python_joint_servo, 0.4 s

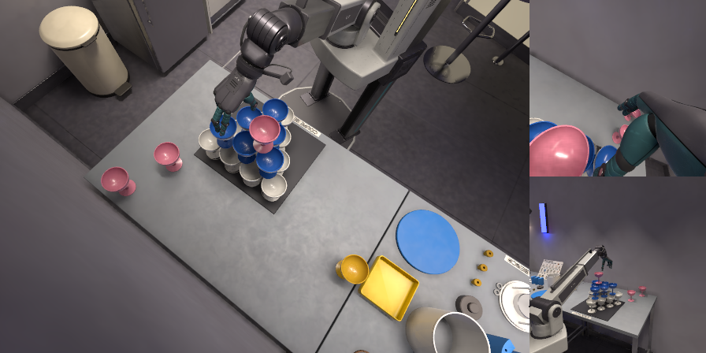R joints -23 116 166 -7 -80 13, 690 262 352, -1 2 -100, 99 16 -1, 93, tips 15 -10 122, 24 104 119, 6 105 123, -8 31 78, -18 32 69. Torso joints 630. Base. Camera 859 621 981, -22 -27 -94, -85 52 5
arm.servo_j([-0.397, 2.025, 0.166, -0.126, -1.400, 0.221])
arm.gripper.move(0.093)
arm.move_thumb(0.015, -0.010, 0.122)
arm.move_index(0.024, 0.104, 0.119)
arm.move_middle(0.006, 0.105, 0.123)
arm.move_ring(-0.008, 0.031, 0.078)
arm.move_little(-0.018, 0.032, 0.069)
torso.move(0.630)
base.move(0.000, 0.000, 0.000)

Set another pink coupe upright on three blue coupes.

arm.servo_j([-0.287, 1.914, 0.195, -0.092, -1.277, 0.164])
arm.move_index(0.024, 0.103, 0.119)
arm.move_middle(0.006, 0.104, 0.123)
arm.move_ring(-0.009, 0.031, 0.077)
arm.move_little(-0.018, 0.033, 0.070)
